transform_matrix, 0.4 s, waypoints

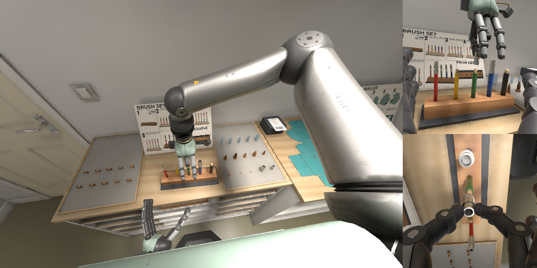R 441 8 192, 0 0 -100, -100 -1 0, 9, tips 0 -16 144, 23 79 144, 0 11 146, -23 79 144. L 269 96 163, 90 -32 31, -33 -94 1, 126, tips 0 76 145, 23 -74 147, 0 -74 147, -23 -74 147. Base. Head -8 48. Camera 131 -9 700, 66 -9 -74, -14 -99 0
right matrix: 0.005 -1.000 0.002 0.441 -1.000 -0.005 -0.002 0.008 0.002 -0.002 -1.000 0.192; gripper: 0.009; thumb: 0.000 -0.016 0.144; index: 0.023 0.079 0.144; middle: 0.000 0.011 0.146; ring: -0.023 0.079 0.144
left matrix: -0.291 -0.334 0.897 0.269 0.108 -0.943 -0.316 0.096 0.951 0.005 0.310 0.163; gripper: 0.126; thumb: 0.000 0.076 0.145; index: 0.023 -0.074 0.147; middle: 0.000 -0.074 0.147; ring: -0.023 -0.074 0.147
base: 0.000 0.000 0.000
head: -0.140 0.839

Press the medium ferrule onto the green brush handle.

right matrix: 0.006 -1.000 0.005 0.442 -1.000 -0.006 0.004 0.007 -0.004 -0.005 -1.000 0.185; gripper: 0.000; thumb: 0.000 -0.009 0.142; index: 0.023 0.079 0.145; middle: 0.000 0.001 0.142; ring: -0.023 0.079 0.145
left matrix: -0.291 -0.334 0.896 0.268 0.106 -0.942 -0.317 0.094 0.951 0.003 0.310 0.164; middle: 0.000 -0.073 0.147; ring: -0.023 -0.073 0.147
